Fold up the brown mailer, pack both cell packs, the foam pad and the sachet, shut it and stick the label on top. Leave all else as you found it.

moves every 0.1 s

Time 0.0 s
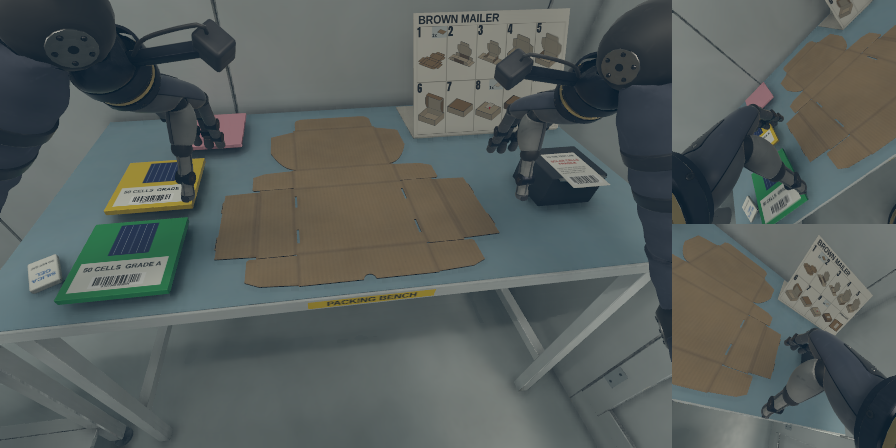C544 R562570354500600500503500600096t515488623i521606624m504606625r487607622l472604602e602582296 L454561343500600500497500400096t515512623i521394624m504394625r487393622l472396602e393563303 E502545

hold
E503509
E511530
E519551
E521557
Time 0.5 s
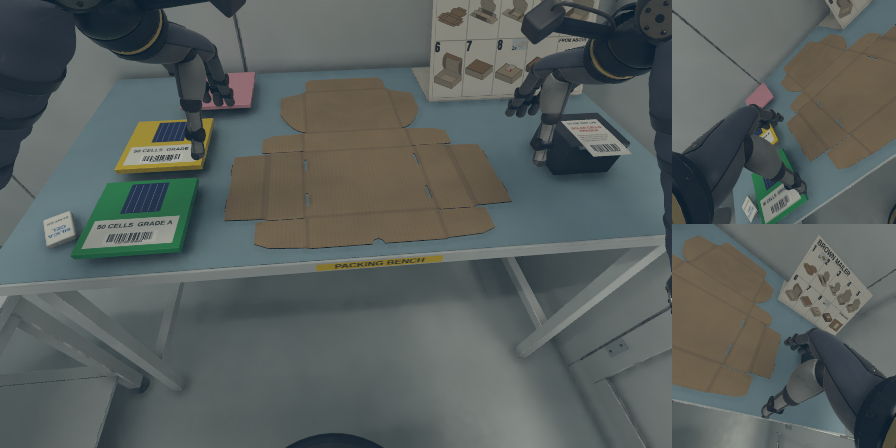C549 R567568353500600500506500600096t515488623i521606624m504606625r487607622l472604602e604580294 L458560346500600500494500400096t515512623i521394624m504394625r487393622l472396602e395561308 E504550

E515542
hold
hold
hold
hold
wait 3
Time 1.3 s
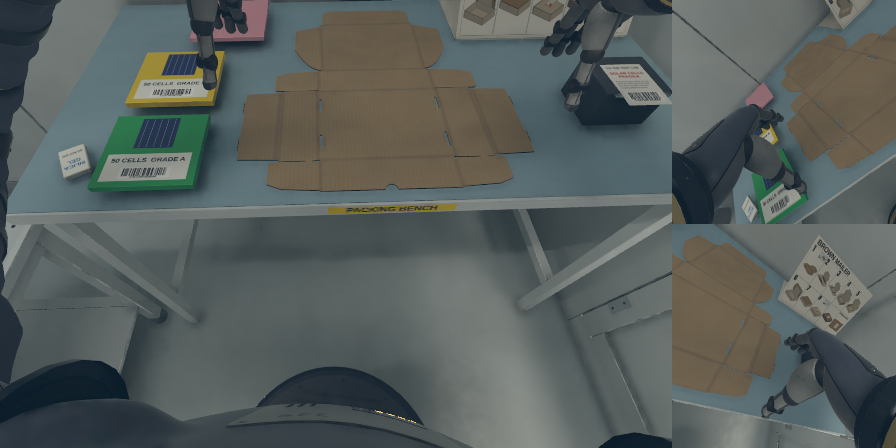C558 R573566352500600500511500599096t515488623i521606624m504606625r487607622l472604602e607578290 L464557350500600500489500401096t515512623i521394624m504394625r487393622l472396602e399559315 E507558

R500497500 L500497500
R500493500e500493500 L500493500e500493500
R500487500e500487499 L500487500e500487500
R500482499e500482499 L500483499e499482499
R500479499e500479500 L500479499e500479500
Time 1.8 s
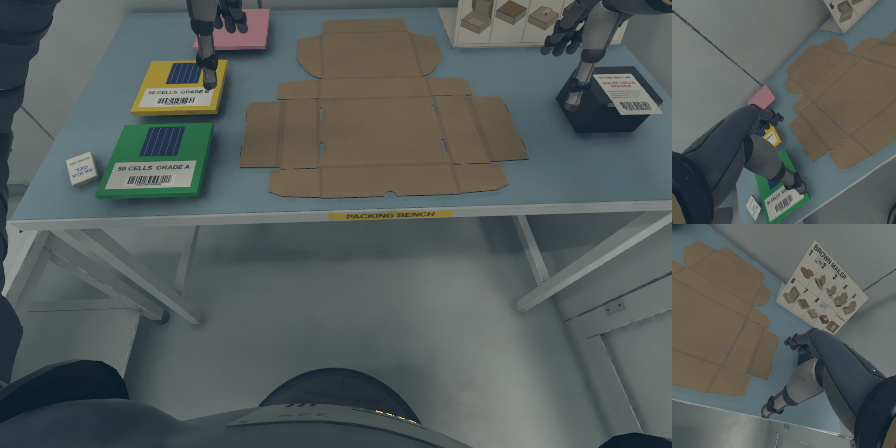C558 R573565352500600500511500599096t515488623i521606624m504606625r487607622l472604602e607579291 L464557350500600500489500401096t515512623i521394624m504394625r487393622l472396602e399560315 E507558

R500475500e500476502 L500474500e501476501
R500473500e499475503 L500473500e502476502
R500476500e499477501 L500476500e501478501
R500477500e500478500 L500478500e500478500
R500480500e500479499 L500480500e499479499
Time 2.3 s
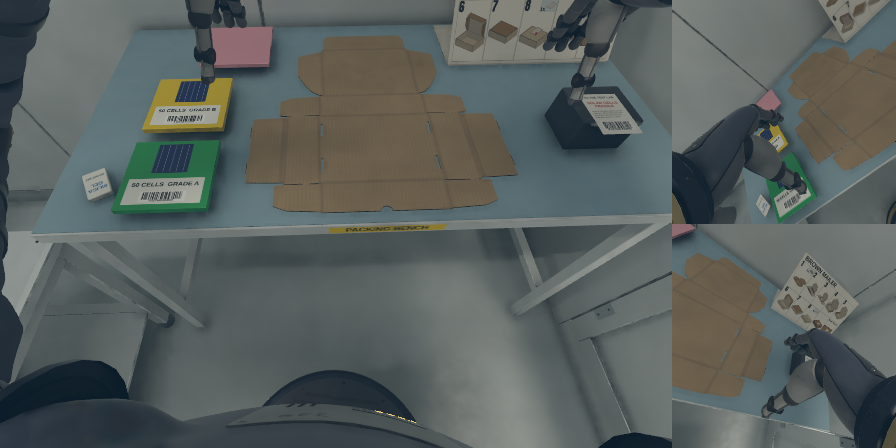C558 R573564352500600500511500599096t515488623i521606624m504606625r487607622l472604602e606578291 L464555350500600500489500401096t515512623i521394624m504394625r487393622l472396602e400559316 E507558

R500478500e500478500 L500478500e500478500
R500479500e500478500 L500479500e500478500
R500478499e500478500 L500478499e500478500
R500478499e500478500 L500478499e500478500
R500477500e500478500 L500477500e500478500
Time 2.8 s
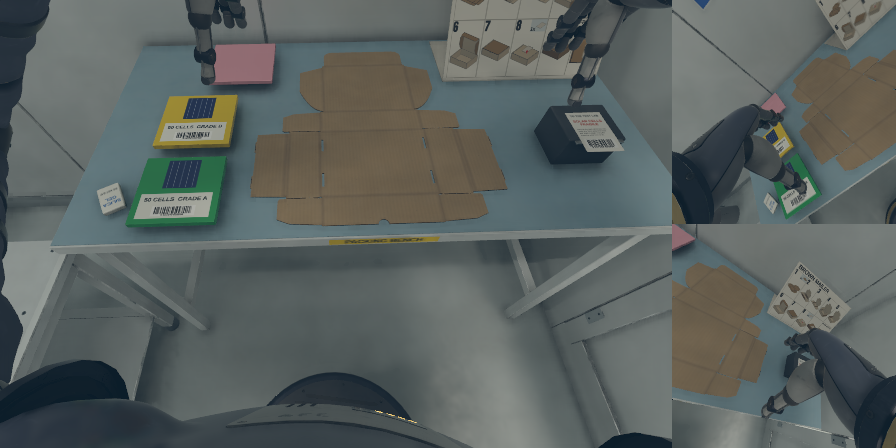C558 R573564352500600500511500599096t515488623i521606624m504606625r487607622l472604602e606578291 L464555350500600500489500401096t515512623i521394624m504394625r487393622l472396602e400559316 E507558

R500478500e500478500 L500478500e500478500
R500478500e500478500 L500478500e500478500
R500478500e500478500 L500479500e500479500
R500479500e500479500 L500479500e499479500
R500480500e500480500 L500480500e499480500
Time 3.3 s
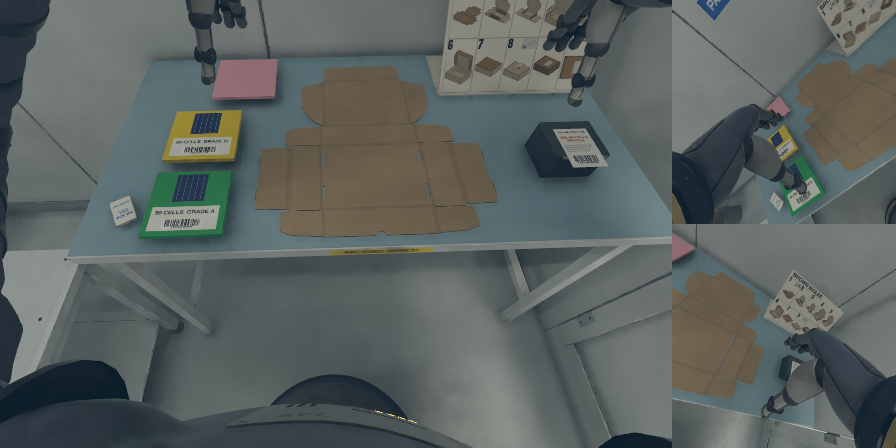C558 R573564352500600500511500599096t515488623i521606624m504606625r487607622l472604602e606577291 L464555350500600500489500401096t515512623i521394624m504394625r487393622l472396602e400559316 E507558

R500480500e500480500 L499480500e500480500
R500480500e500480500 L500480500e500480500
R500480499e500480500 L500480500e500480500
R500481499e500481499 L500481499e500481500
R500482500e500481498 L500482499e499481499
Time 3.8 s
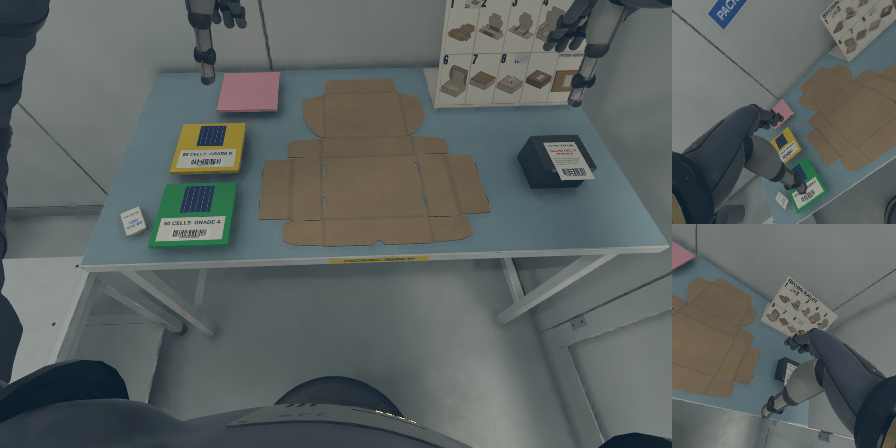C558 R573564352500600500511500599096t515488623i521606624m504606625r487607622l472604602e606577291 L464555350500600500489500401096t515512623i521394624m504394625r487393622l472396602e400558316 E507558

R500486500e501483497 L500485500e498483498
R500491500e501489498 L500490500e498489499
R500496500
hold
hold
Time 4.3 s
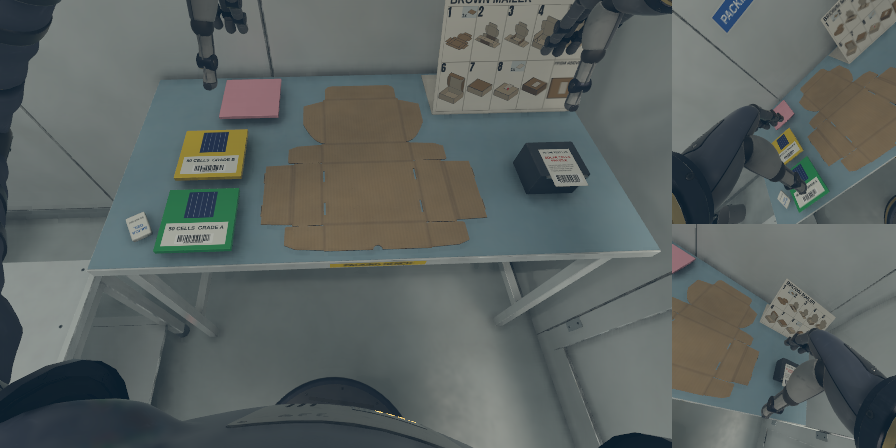C558 R573566352500600500511500599096t515488623i521606624m504606625r487607622l472604602e607577290 L464557350500600500489500401096t515512623i521394624m504394625r487393622l472396602e399559315 E507558

hold
hold
hold
B500500497
B500500490
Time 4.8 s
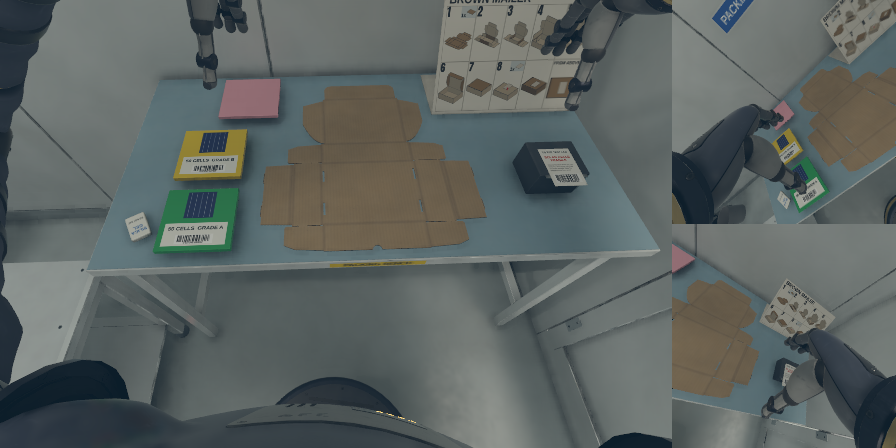C558 R573565352500600500511500599096t515488623i521606624m504606625r487607622l472604602e607577291 L464557350500600500489500401096t515512623i521394624m504394625r487393622l472396602e399559315 E507558

B499500481
B499500472
B498500465
B498500458
R501499499 L501499500 B498500451
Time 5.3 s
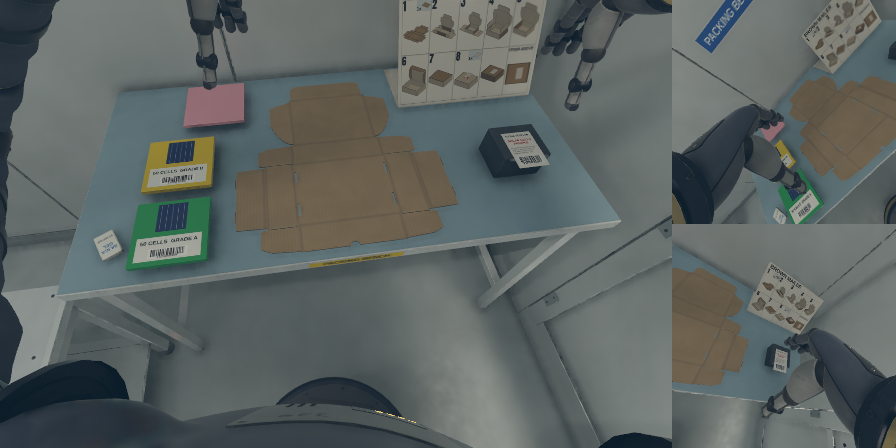C558 R573565352500600500511500599096t515488623i521606624m504606625r487607622l472604602e606577293 L464557350500600500489500401096t515512623i521394624m504394625r487393622l472396602e398559314 E507558

B498500444
R501500499 L501500500 B497500438
B497500433
B497500428
R501499499 L501499499 B497500424
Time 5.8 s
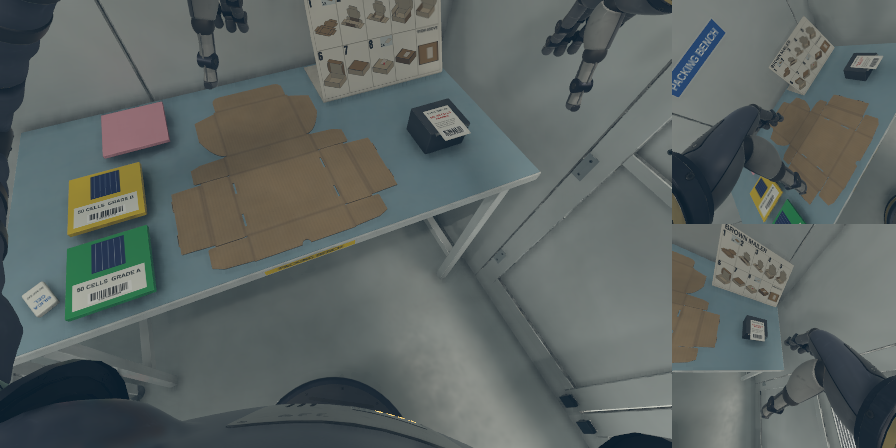C558 R573565352500600500511500599096t515488623i521606624m504606625r487607622l472604602e605577294 L464557350500600500489500401096t515512623i521394624m504394625r487393622l472396602e397559313 E507558

B496500421
B496500418
B496500416
B497500415
B497500414
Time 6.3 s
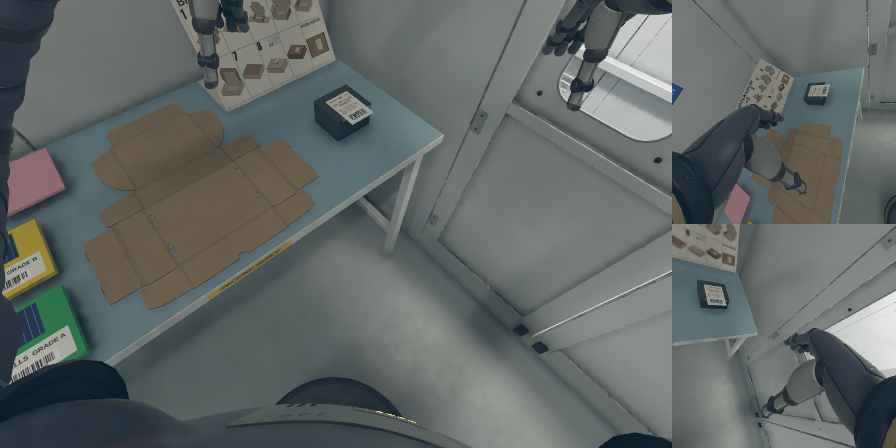C558 R573565352500600500511500599096t515488623i521606624m504606625r487607622l472604602e605577294 L465557350500600500489500401096t515512623i521394624m504394625r487393622l472396602e397559313 E507558

L500500500 B496500415
B496500416
B496500418
B497500421
B497500425
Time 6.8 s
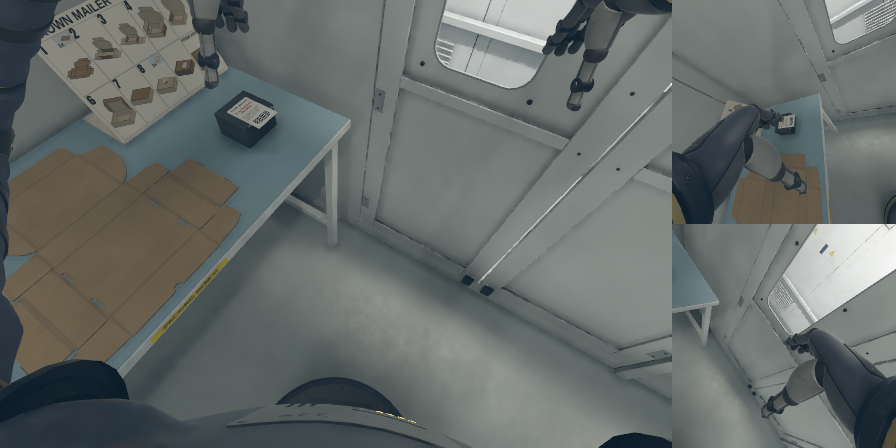C558 R573565352500600500511500599096t515488623i521606624m504606625r487607622l472604602e605577294 L465557350500600500489500401096t515512623i521394624m504394625r487393622l472396602e397559313 E507558

B497500430
B497500435
B497500440
B497500446
R499500500 B498500453
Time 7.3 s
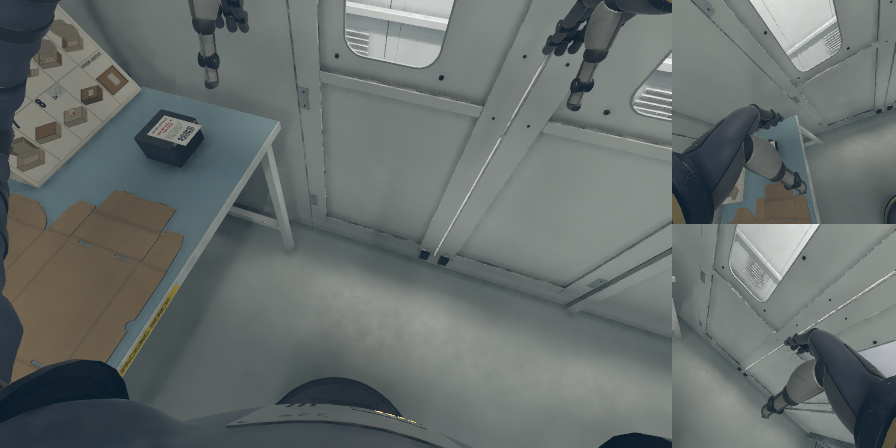C558 R573565352500600500511500599096t515488623i521606624m504606625r487607622l472604602e606577292 L465557350500600500489500401096t515512623i521394624m504394625r487393622l472396602e398559314 E507558

L498500500 B498500461
B498500469
B499500476
R498499500 B500500484
L499500499 B500500492
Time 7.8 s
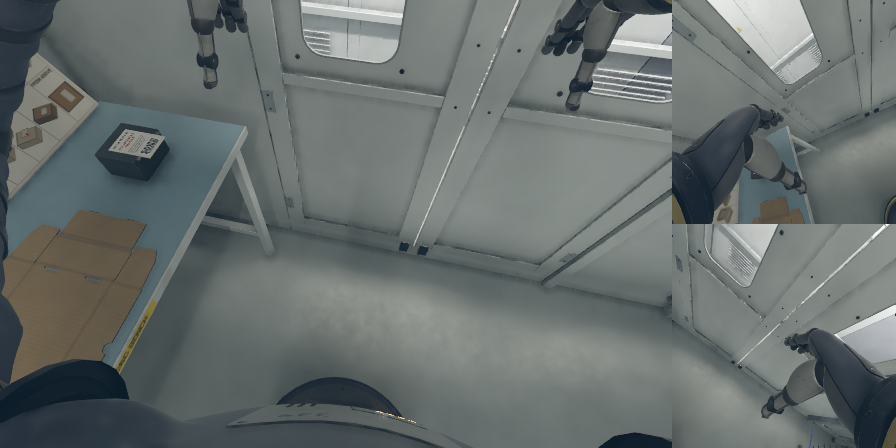C558 R573565352500600500511500599096t515488623i521606624m504606625r487607622l472604602e607577291 L464557350500600500489500401096t515512623i521394624m504394625r487393622l472396602e399559315 E507558

L499500500 B500500502
B503500511
B506500521
R498500501 L498500501 B510500530
B512500539
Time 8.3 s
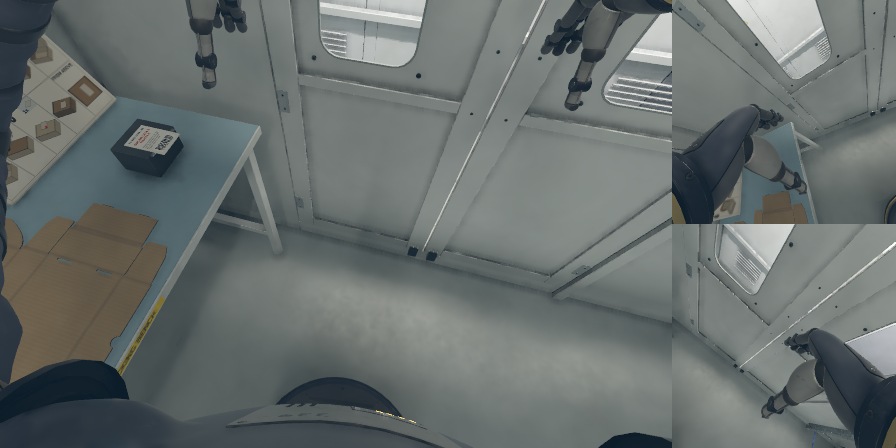C558 R573565352500600500511500599096t515488623i521606624m504606625r487607622l472604602e607577289 L464557350500600500489500401096t515512623i521394624m504394625r487393622l472396602e400559316 E507558

B515501547
R498500501 B518501555
B520501562
L498500500 B522501568
R499500501 B524502574
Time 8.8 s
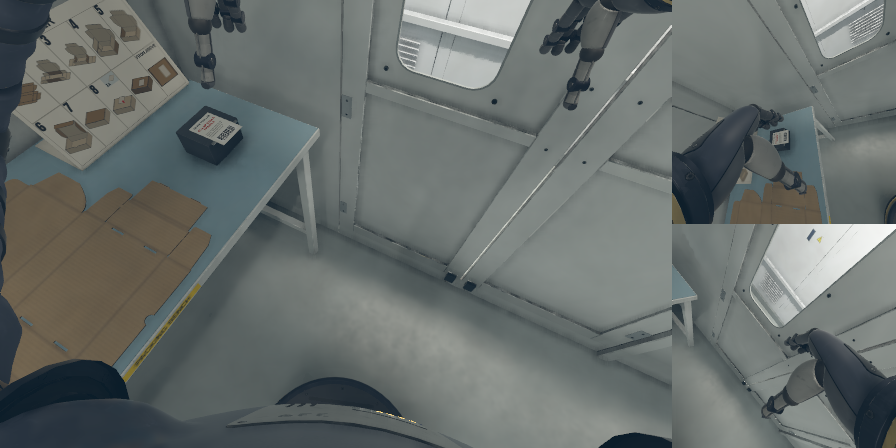C558 R572565352500600500511500599096t515488623i521606624m504606625r487607622l472604602e608577287 L464557350500600500489500401096t515512623i521394624m504394625r487393622l472396602e401559316 E507558

B525502578
B526502581
B527502582
B527502584
B527502585
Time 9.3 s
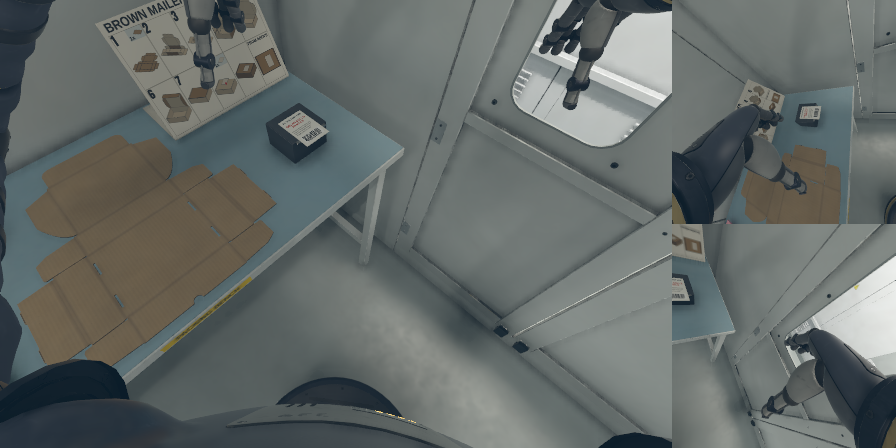C558 R572565352500600500511500599096t515488623i521606624m504606625r487607622l472604602e608577286 L463557350500600500489500401096t515512623i521394624m504394625r487393622l472396602e401559316 E507558

B527502584
B526502581
B525502578
B524502573
B522502567
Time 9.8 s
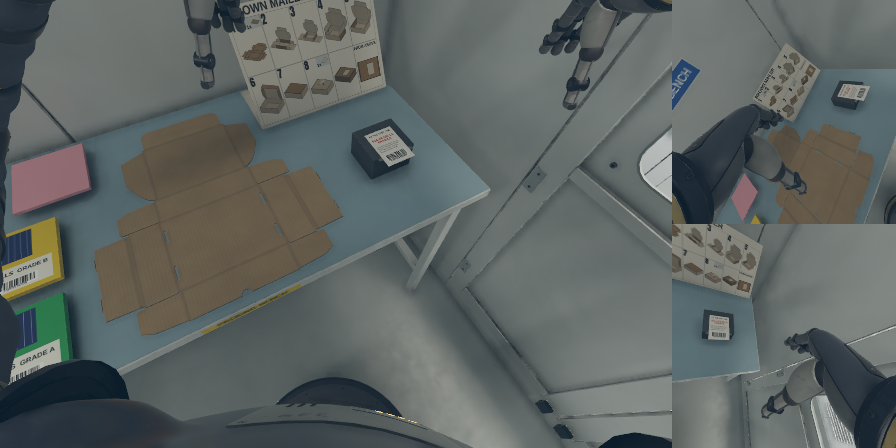C558 R572565352500600500511500599096t515488623i521606624m504606625r487607622l472604602e608577287 L464557350500600500489500401096t515512623i521394624m504394625r487393622l472396602e401559316 E507558

B520502561
B518501554
B516501546
R501500498 L501500499 B513501538
L502500499 B510501530
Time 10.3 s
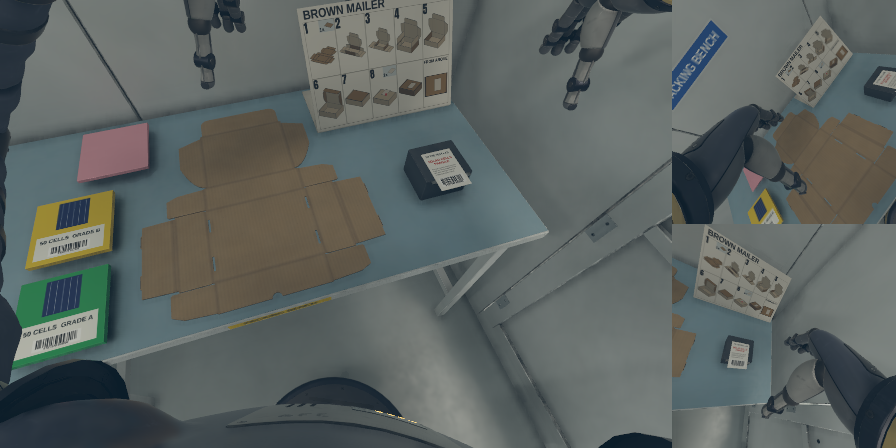C558 R572565352500600500511500599096t515488623i521606624m504606625r487607622l472604602e607577289 L464557350500600500489500401096t515512623i521394624m504394625r487393622l472396602e400559315 E507558

B506501520
R502499499 B503501510
R502499498 L502499499
L502499499
hold
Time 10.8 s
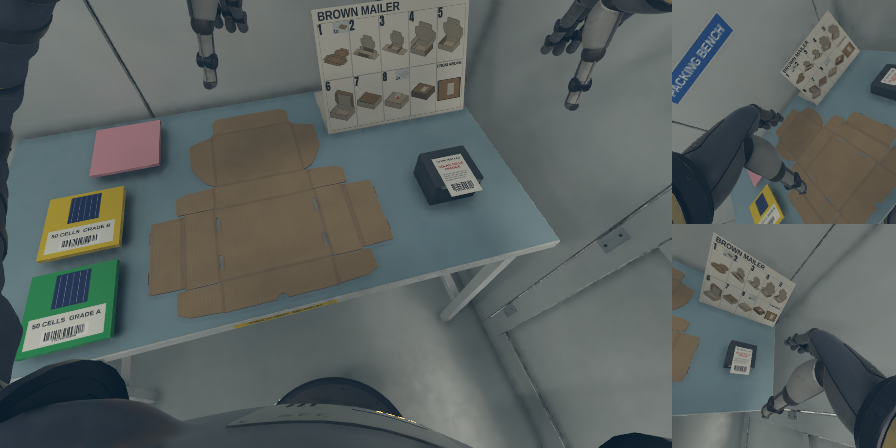C558 R573565352500600500511500599096t515488623i521606624m504606625r487607622l472604602e607577291 L464557350500600500489500401096t515512623i521394624m504394625r487393622l472396602e399559315 E507558

hold
hold
hold
hold
hold
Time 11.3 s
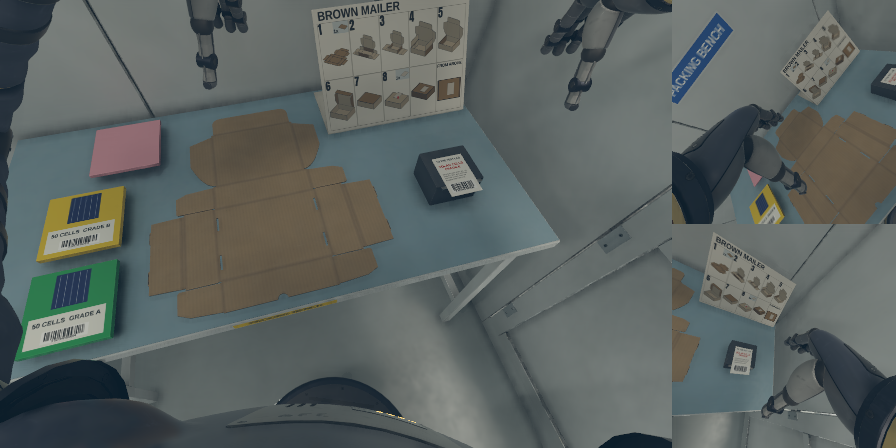C558 R573565352500600500511500599096t515488623i521606624m504606625r487607622l472604602e607577291 L464557350500600500489500401096t515512623i521394624m504394625r487393622l472396602e399559315 E507558

Lt505497501i500497499m500499500 B500500500
Lt534476501i501487494m500492499r500497499
Lt556446489i503478488m500478495r499488496l498496497
Lt551421468i505469477m500465486r497476488l494493495
Lt513414454i504476480m500469484r496473484l491487489
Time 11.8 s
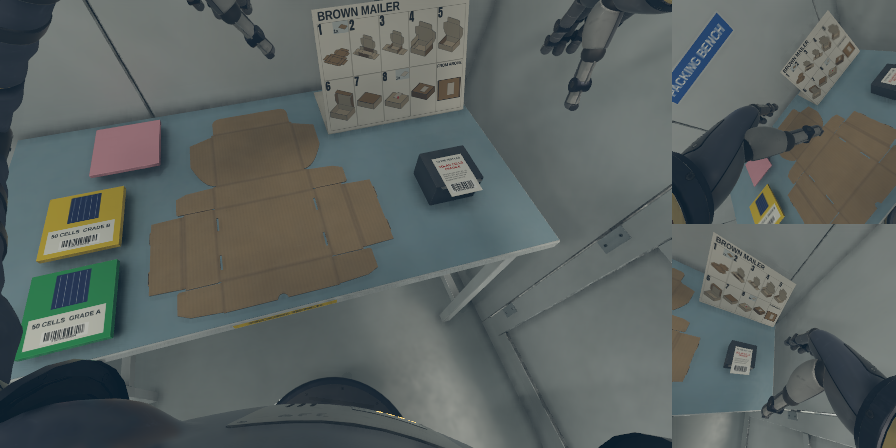C558 R573565352500600500511500599096t515488623i521606624m504606625r487607622l472604602e607577291 L464557350500600500489500401065t578446604i525367608m504363616r485374614l468393600e399559315 E507558

Lt485436462m500482487l491485486
Lt479465478m500490491r498490492l494489489
Lt487489494i501496495m501493493r499492492
Lt493497500l498496496
Rt505503501i500503499m500501500 Lm500498498l498495494
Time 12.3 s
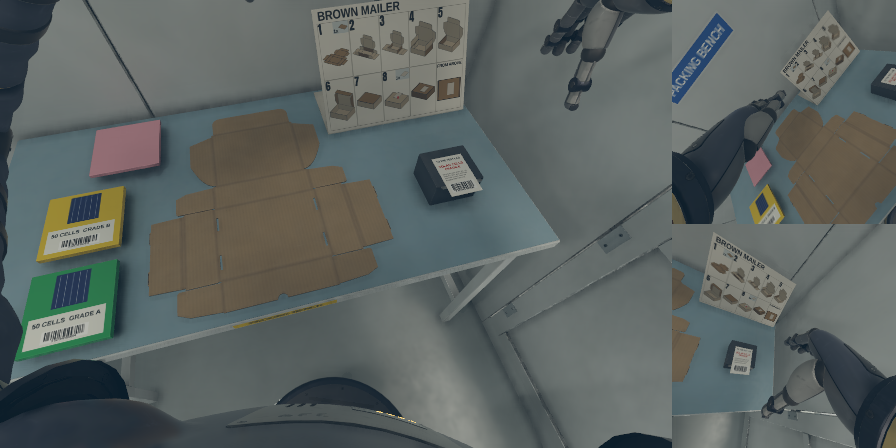C558 R573565352500600500511500599096t515488623i521606624m504606625r487607622l472604602e607577291 L464557350500600500489500401028t557397575i526361602m505347602r483356598l461381590e399559315 E507558

Rt534524501i501513494m500508499r500503499 Lt498499500l499496495
Rt557554489i503522488m500522495r499512496l498504497
Rt551579468i505531477m500535486r497524488l494507495 Li500496496
Rt513586454i504523481m500531484r496527484l491513489
Rt484564462m501518487l491515486
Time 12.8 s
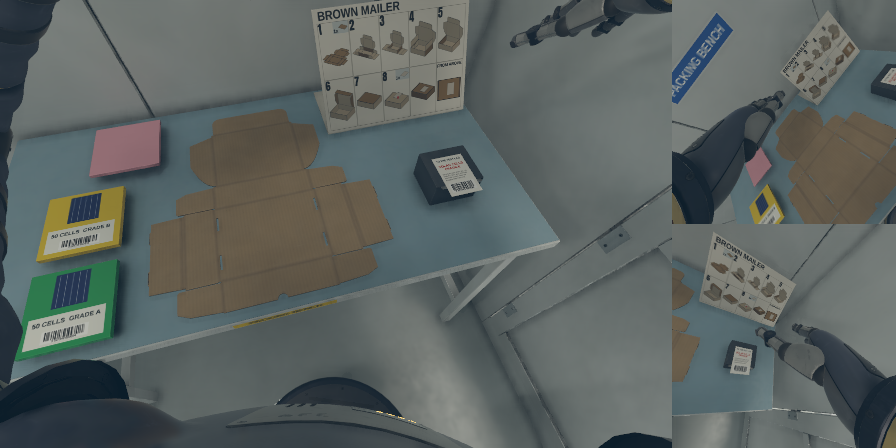C558 R573565352500600500511500599044t576582587i526637605m504645611r484634608l465612597e607577291 L464557350500600500489500401029t556396574i526358599m504346602r483355598l461380589e399559315 E507558

Rt478534478i501506493m501510491r498510492l494511489 Li501497496
Rt487512493m500507493r499508492
Rt494503499i501504495r499506493l498504496
R496508502500498500500t497501501l498505494e503501497 L494509498e488500492
R488523506499494500500l499504495e508503491 L482525496499500500500e468501477
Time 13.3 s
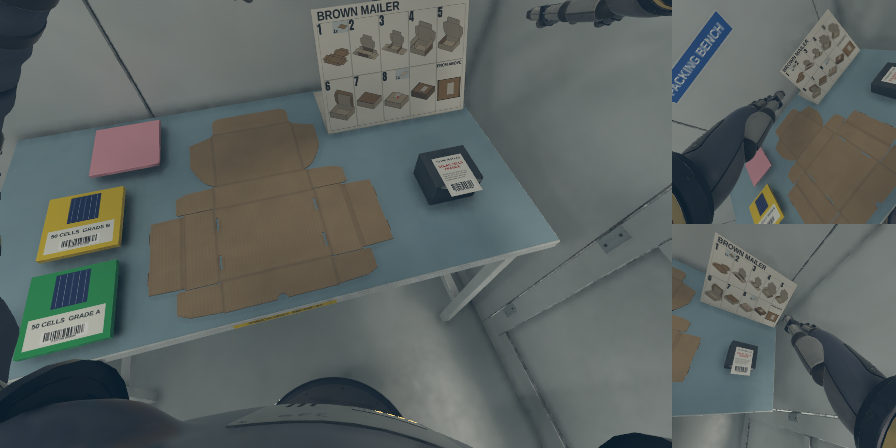C558 R572566353500600500510500599028t556603575i526639602m504653602r482644598l461620589e607577290 L463558350500600500489500401029t556396574i527358599m504346602r483355598l461380589e397559314 E507558

R481534508498492499500t499501500i500504496e510503489 L472537494498500500500e459507466
R478536508498491499500e505507491 L468541494498500500500i500497496e461513462
R479537508499491500500t500500499i500503496 L469542495498500500500i500497497
R480538508499491500500t497501500i500503496 L470541495i500498497
R481538508498491500500 L470541495498500500500i500498497
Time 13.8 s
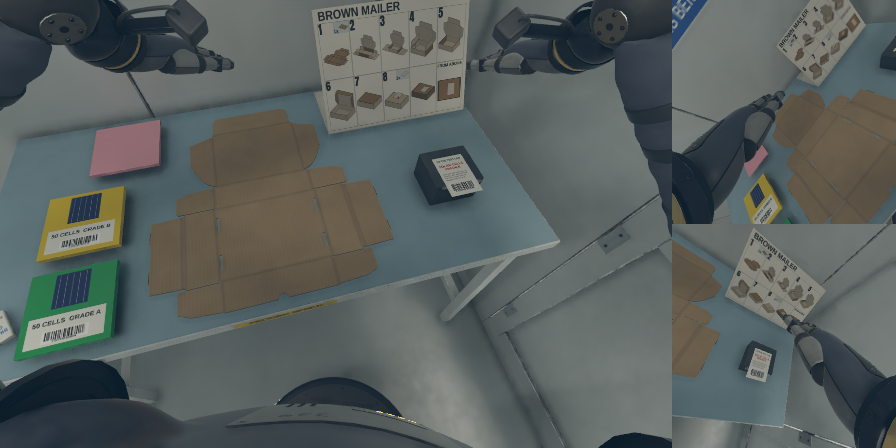C558 R561588357502600496492504600028t555604575i526641600m504653602r482645597l461620589e608583286 L446581347500600497488497401030t556396574i527356597m504346602r483355598l461380589e378564294 E507558

R481538508498490500500t496502500i501503496 L470541494i500501500
R481537509499490500500t501500500 L470541494499500500500i500501501
R480537509499491500500 L470540494499500500500
R480537508499491500500 L470540495498500500500
R480538508499491500500t502499500e485518499 L470540495498500500500
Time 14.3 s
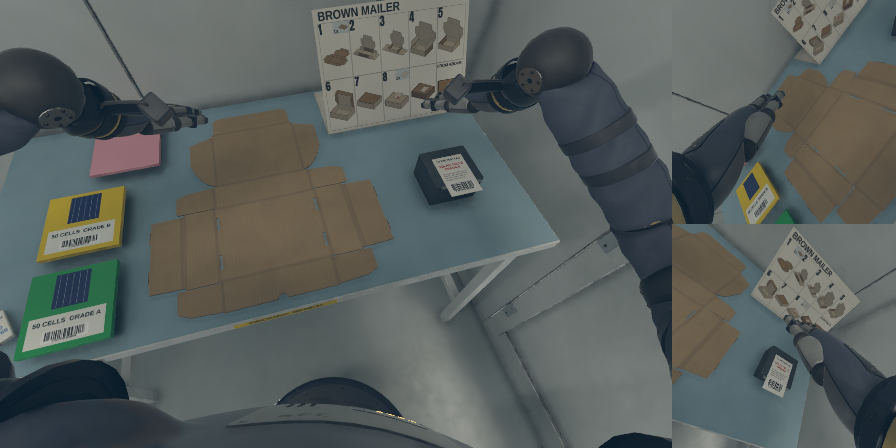C558 R550608362503600493475507597028t555604574i527641600m504653602r482645597l461620589e603591286 L430603344499600493488493401029t556396574i527357597m504346602r483355598l461380589e366560273 E507558

R480538508499491500500e483517500 L469541494498500501500
R480537508499491500500t501500500 L469541494
R480537509499491499500 L469541494499500500500
R479538509499491499500 L470541494498500500500
R479538508499491500500t501500500 L470541495
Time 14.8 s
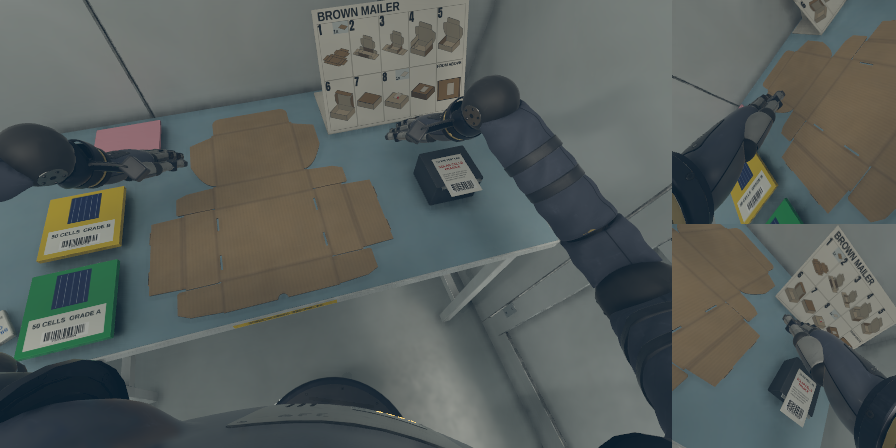C558 R539628366505599491459510591029t556604574i527641600m504653602r482645597l461620589e594598287 L414625340499599490488490401029t556396574i527357597m504346602r483355598l461380589e362552262 E507558

R480537508498491500500t500500499 L470541495499500500500
R480537507498491500500t501500500 L470541494499500500500
R480536508499491500500t499500500 L470540494498500500500
R480537508499491500500 L469541494498500501500
R480537508499490500500 L469541495
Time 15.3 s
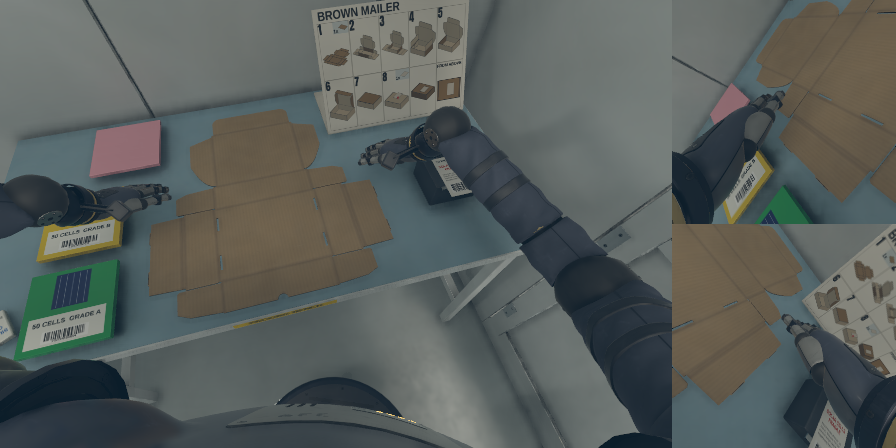C558 R530646370507599489446513583029t558603574i527641600m504653602r482645597l461620588e583602290 L400645338498599487488487402029t556396574i527357597m504346602r483355598l461380589e362553260 E507558

R485529506499493500500t498501500 L476532496499500500500
R493513503500497500500 L488516497
R499502500501499500500
hold
hold
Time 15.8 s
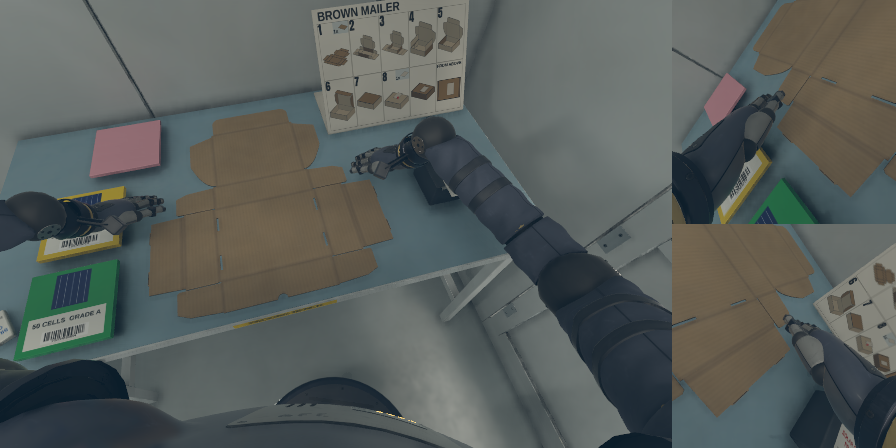C558 R526653371508599489440514579028t556604574i527641600m504653602r482645597l461620588e578602291 L393653336498599486488486402029t556396574i527357597m504346602r483355598l461380589e362555261 E507558

hold
L500500501
hold
hold
hold
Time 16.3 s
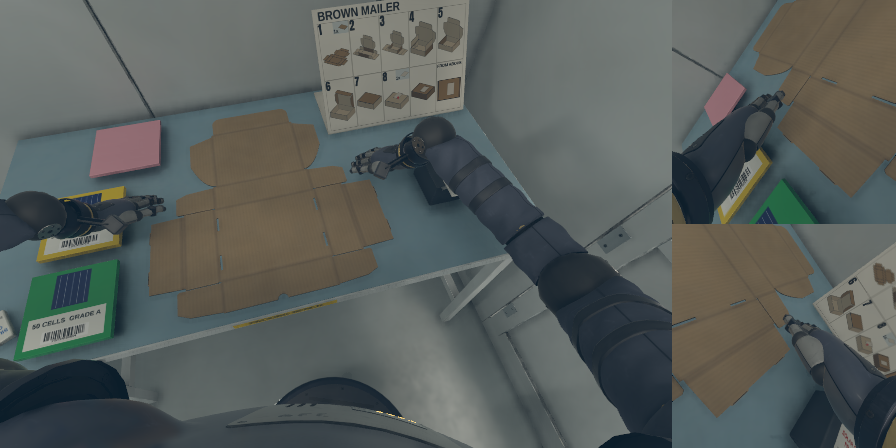C558 R526653371508599489440514579029t556604574i527641600m504653602r482645597l461620588e578602291 L393653336498599486488486402029t556396574i527357597m504346602r483355598l461380589e362555261 E507558

Re500500501 Le500505496
hold
Le500506496
Le500507495
R500500500 Le500509493
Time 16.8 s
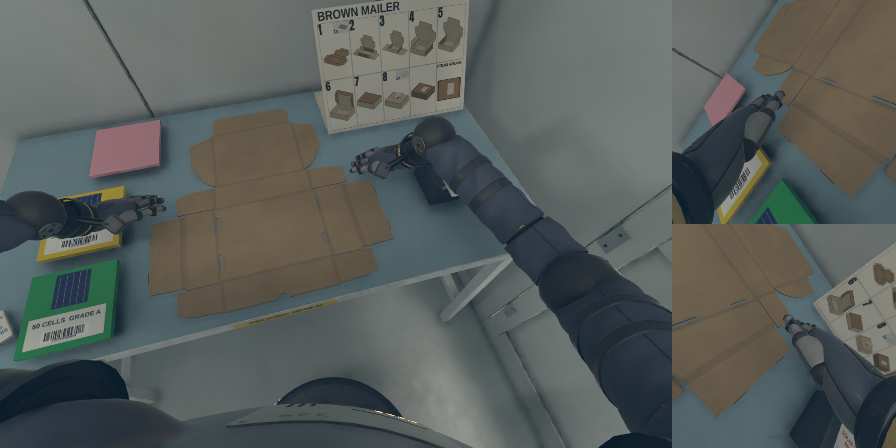C558 R526653371508599489440514579029t556604574i527641600m504653602r482645597l461620588e579602291 L393653336498599486488486402029t556396574i527357597m504347602r483355598l461380589e362558259 E507558

Le500510492
Le501514491
Le502520488
Le503524484
Le506531482
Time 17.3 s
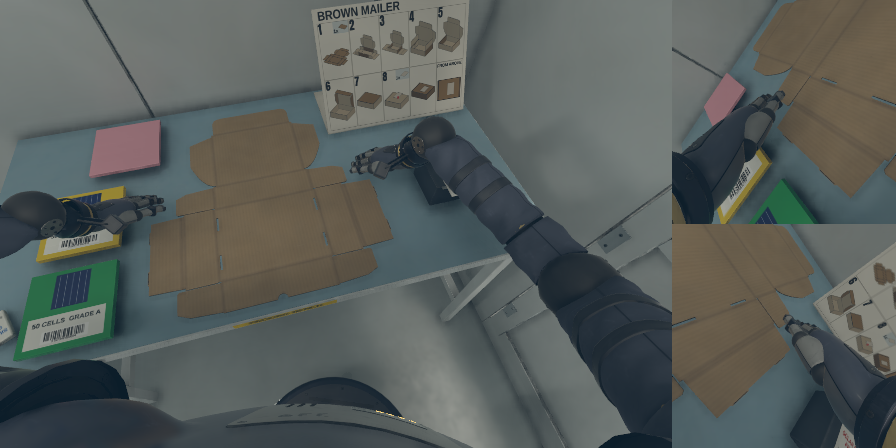C558 R526653371508599489440514579029t556604574i527641600m504653602r482645597l461620588e579602291 L393653336499599486488486402029t556396574i527357597m504347602r483355598l461380589e363566253 E507558

Le509536481
Le513540481
Le516541483
Le520542485
Le523542488
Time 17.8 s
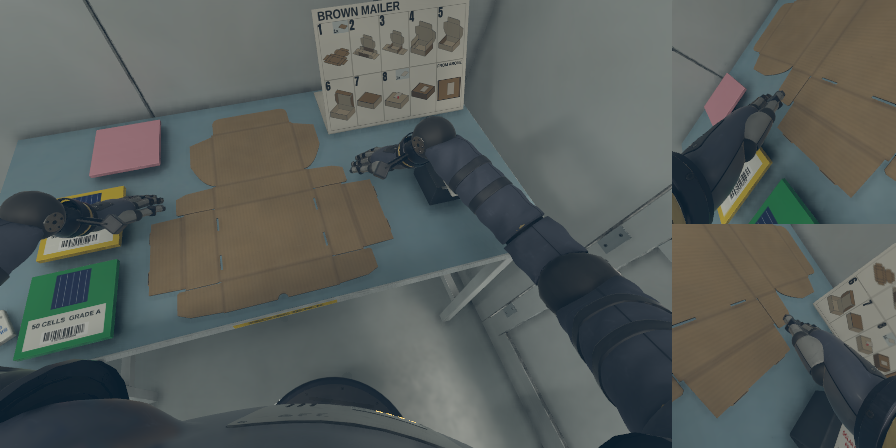C558 R526653371508599489440514579029t556604574i527641600m504653602r482645597l461620588e579602291 L393653336499599486488486402029t556396574i527357597m504346602r483355598l461380589e370587244 E507558

Le526541491
Le529540494
Le532538497
Le534536500
Le534532503
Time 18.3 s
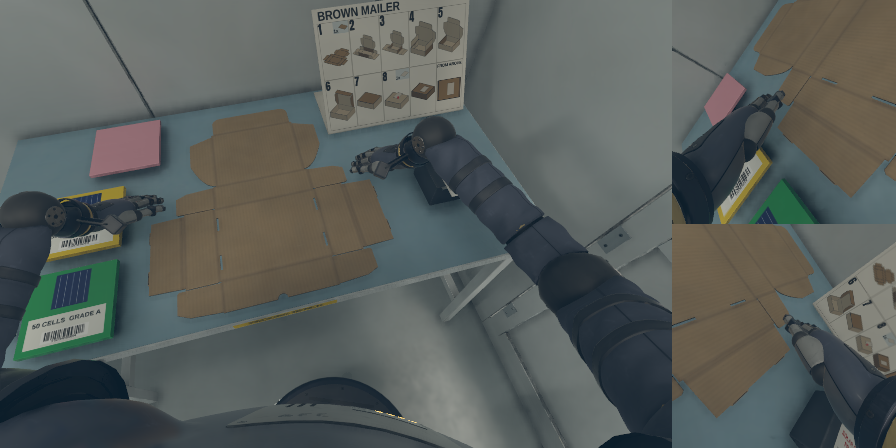C558 R526653371508599489440514579029t556604574i527641600m504653602r482645597l461620588e579602291 L393653336499599486488486402029t556396574i527357597m504346602r483355598l461380589e386607241 E507558

Le523520503
hold
R500500500
hold
hold
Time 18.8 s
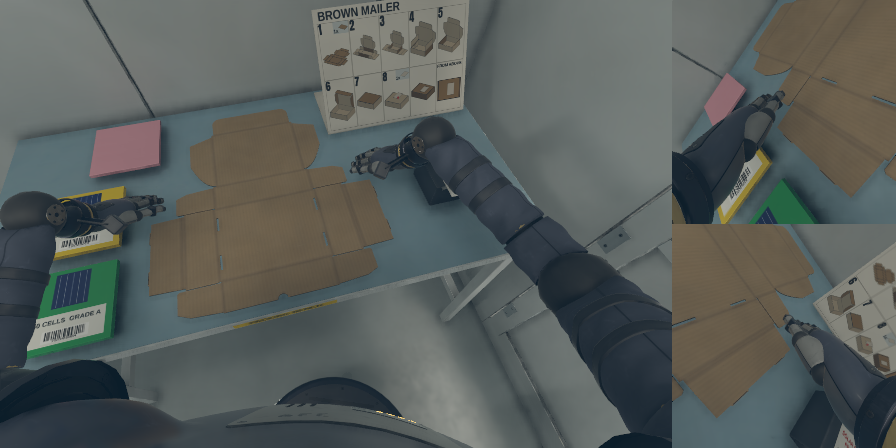C558 R526653371508599489440514579029t556604574i527641600m504653602r482645597l461620588e579602291 L393653336498599486488486402029t556396574i527357597m504346602r483355598l461380589e392613241 E507558

R500512499 L502512500
R499524499 L503524500
R499531498 L503530501
R500528498 L503527501
R501521494 L504520496
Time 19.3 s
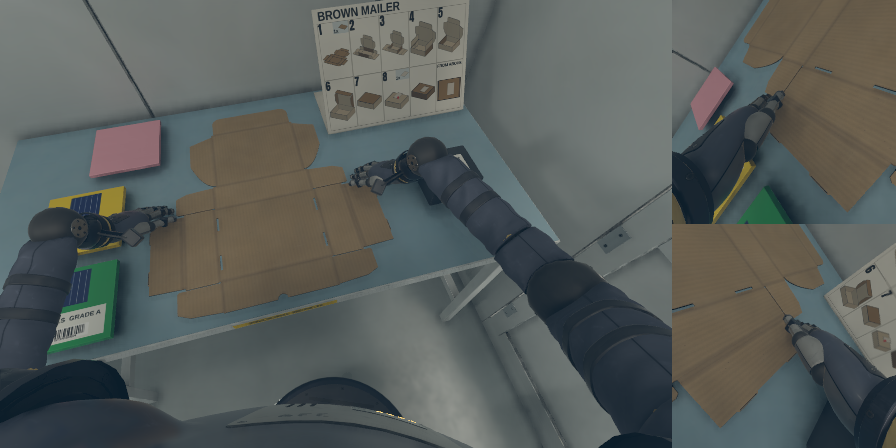C558 R526666370508599488440514579029t556604574i527641600m504653602r482645597l461621588e576605289 L395666336499599486488486402029t556396574i527357597m504346602r483355598l461380589e395615241 E507558

R502512489 L505512489
R504505483 L505505482
R506502476i500502498m501499501 L506502477
R508501473i500502497m501498502 L506501474m501502502
R508501473 L506501473
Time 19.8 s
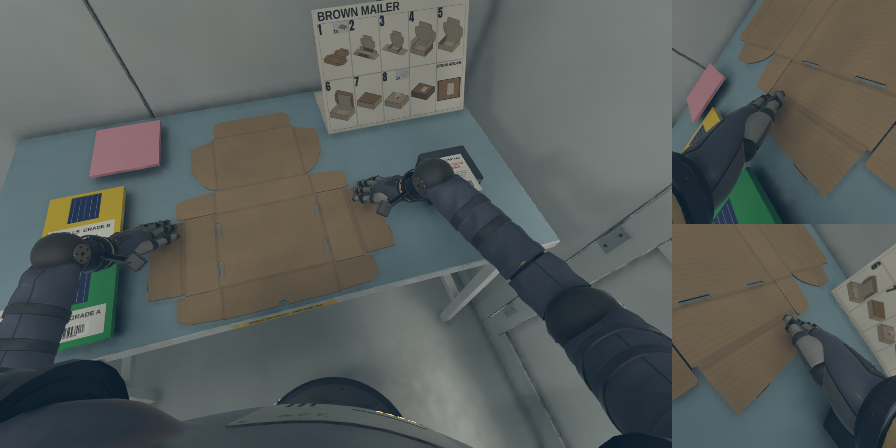C558 R528667360508599490440513579030t556604574i527642598m504655600r482645597l461621588e582609282 L397668326498599487488487402030t556396574i527357597m504345600r483355598l461380589e397615231 E507558

R508501473m501497503 L507501473m501503503
R508501473 L507500473e508498474
R508501472m501497504 L508500473m501504504
R508501472 L508500472
R508501472i500502496 L508500472m501503504
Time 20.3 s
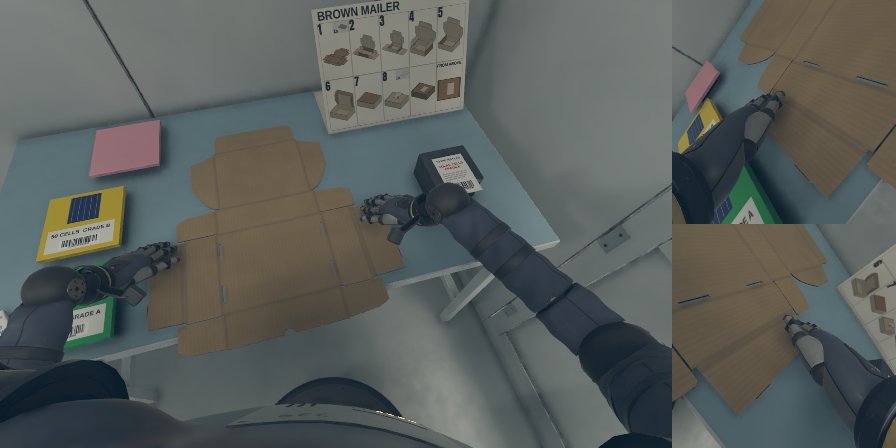C558 R532667346508599490440513579029t556604574i526642599m504654601r482645597l461621588e591612271 L402667312498599487488487402029t556396574i527357597m504346601r483355598l461380589e401613217 E507558

R508501473i501503495m501497504e517499483 L507501473m501503504
R508501473i501502496 L507501473
R507501475i501502496 L507501475
R504501483i500503496m501498502 L504501484
Ri500502498
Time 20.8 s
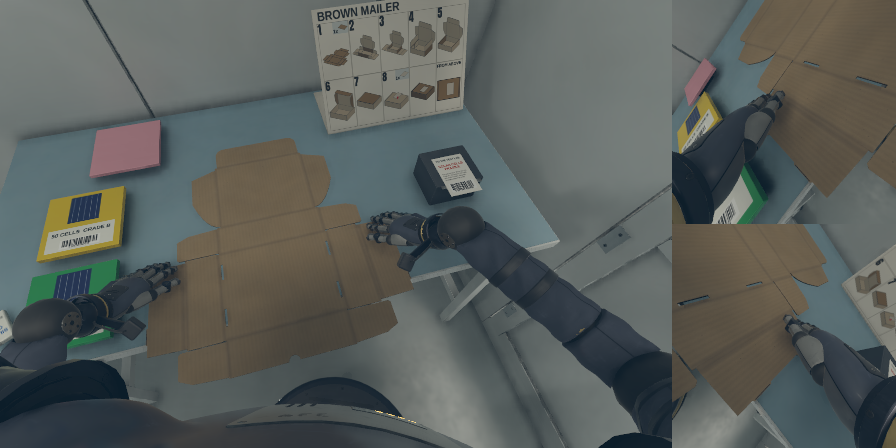C557 R535667335508599490440513579030t556604574i527642599m504654601r482645597l461621588e598612262 L404667301498599487488487402029t556396574i527357597m504346601r483355598l461380589e405609205 E507558

Ri500500499 L500501500m501504504
Ri500500499m501496504
R500498500i500501499 L499499502499501500500
R498486502499496500500m501496504 L492490510501503500500m501503504
R494474503499491499500 L485482520503506500500m501503504
